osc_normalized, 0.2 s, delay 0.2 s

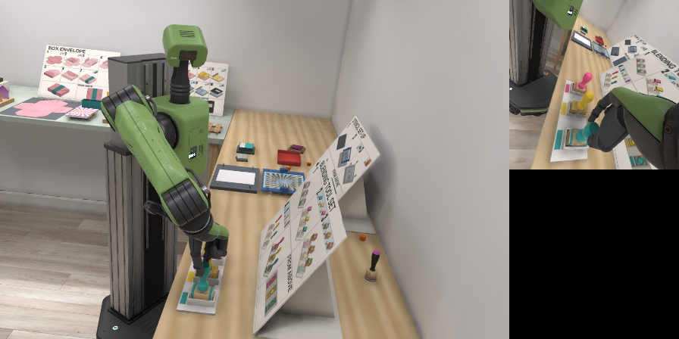R 494 -388 101, 1 -4 -100, -9 99 -4, 11, tips 9 28 124, 22 63 125, 7 44 72, -10 41 64. Base. Camera 990 -1017 675, -49 78 -39, 82 56 10

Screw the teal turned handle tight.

[0.000, 0.000, 0.000, 0.000, 0.000, 0.000, 0.73, -0.012, -0.099, 0.021, -0.009, 0.095, 0.020, 0.000, 0.000, 0.000, 0.000, 0.000, 0.000, 0.000, 0.000, 0.000]
